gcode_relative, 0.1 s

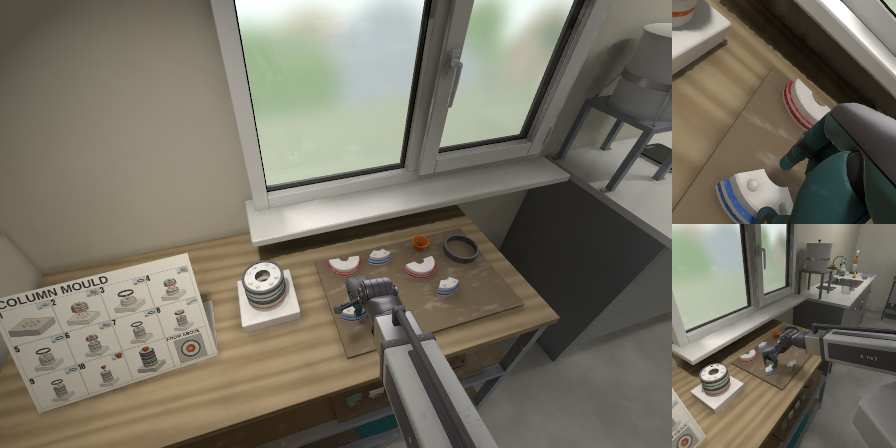R 550 375 68, 1 -1 -100, 80 61 0, 18, tips 15 24 121, 15 79 123, 6 36 85, -8 31 77, -18 32 69. Base. Camera 30 206 883, 68 30 -68, 40 -92 0

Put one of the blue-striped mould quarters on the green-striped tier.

G91 G1 X-0.1 Y0.0 Z-5.5 A0.0 B0.0 C0.0 S23.1
M100 (index) -0.5 -1.7 0.0
